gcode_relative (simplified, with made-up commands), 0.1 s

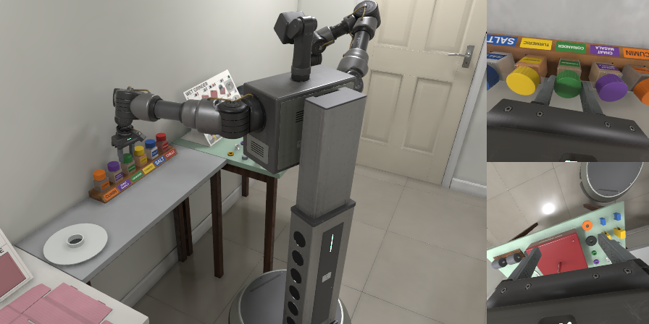R 371 -369 262, 0 0 -100, -31 95 0, 110. L 648 426 104, 14 4 -99, -28 96 0, 46. Base. Camera -905 927 996, 70 -51 -51, -59 -81 0

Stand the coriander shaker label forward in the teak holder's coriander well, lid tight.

T2 G91 G1 X0.0 Y0.0 Z0.0 A0.0 B0.0 C0.0 S60.0
